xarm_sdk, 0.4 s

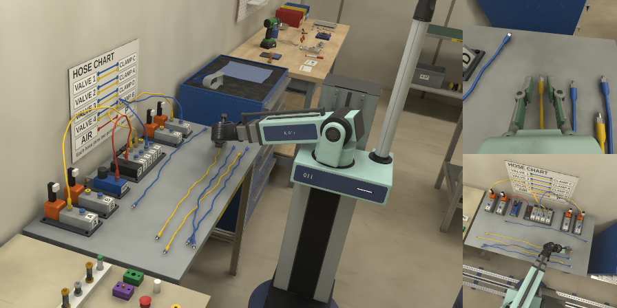R -228 -520 27, -80 -19 -57, -23 97 0, 26. Base. Camera 1712 33 1020, -86 -22 -46, -30 94 12
arm.set_servo_cartesian([-227.9, -519.5, 26.9, 180.0, -55.3, -166.8])
arm.set_gripper_position(232)
base.move(0.0, 0.0, 0.0)

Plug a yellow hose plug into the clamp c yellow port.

arm.set_servo_cartesian([-229.2, -519.1, 18.5, 179.9, -55.2, -166.9])
base.move(-0.2, 0.0, 0.0)
